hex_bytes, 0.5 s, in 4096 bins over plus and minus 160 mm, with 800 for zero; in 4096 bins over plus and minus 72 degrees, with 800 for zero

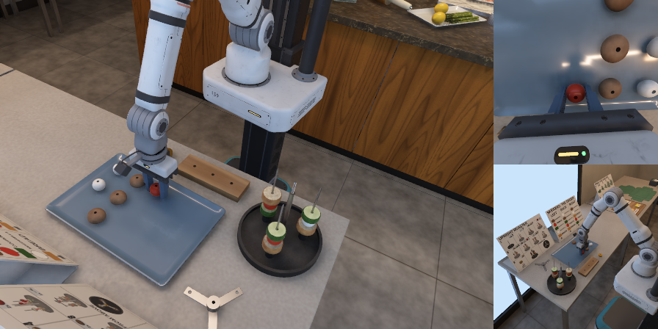R -167 688 588, 0 100 0, -88 0 48, 35. Base. Camera 708, 7 70 71, 99 -10 0

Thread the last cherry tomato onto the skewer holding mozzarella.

8067FF711800800800B5E800800800
